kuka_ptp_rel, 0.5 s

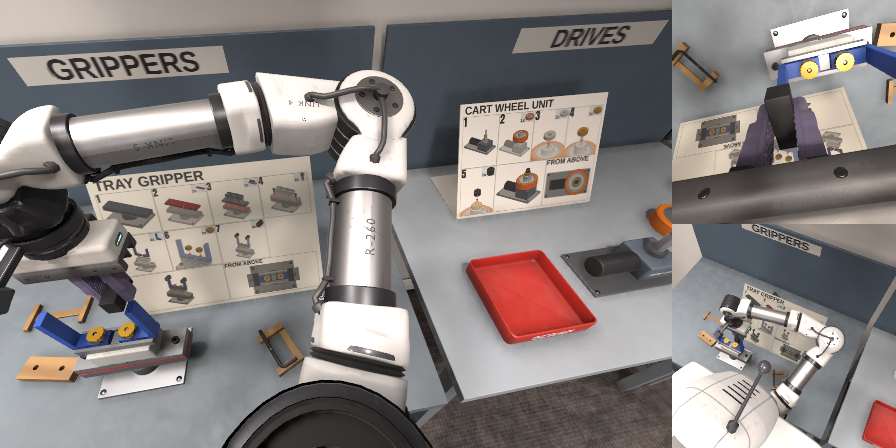R joints 17 109 -74 123 -66 92 -76, 486 286 246, 0 0 -100, -10 100 0, 19. Torso joints 684. Base. Camera 249 -5 624, 67 -5 -74, -7 -100 0

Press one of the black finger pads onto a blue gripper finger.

PTP_REL {A1 -0.11, A2 -0.30, A3 -0.67, A4 0.47, A5 -0.60, A6 -0.52, A7 0.31}
GRIP(0.2)
